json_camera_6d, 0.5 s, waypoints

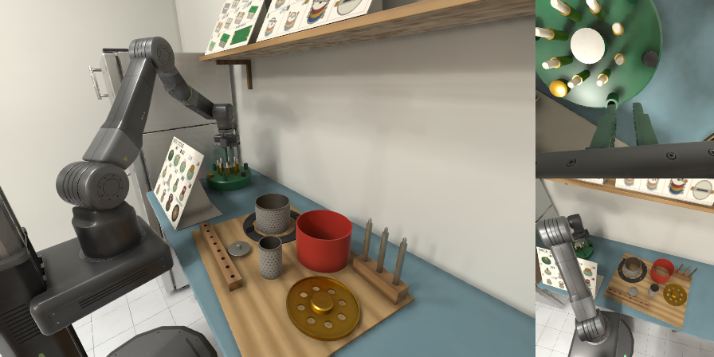R -184 -88 1172, 4 92 39, 97 6 -25, 20. Base. Camera 520, -4 -92 -39
{"arm": {"position": [-0.184, -0.088, 1.172], "rotation": [0.248, -0.389, 0.887, 0.968, 0.058, -0.246], "gripper": 0.020}, "base": [0.000, 0.000, 0.000]}

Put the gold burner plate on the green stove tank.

{"arm": {"position": [-0.098, -0.030, 1.000], "rotation": [0.257, -0.383, 0.887, 0.965, 0.059, -0.254], "gripper": 0.020}, "base": [0.000, 0.000, 0.000]}
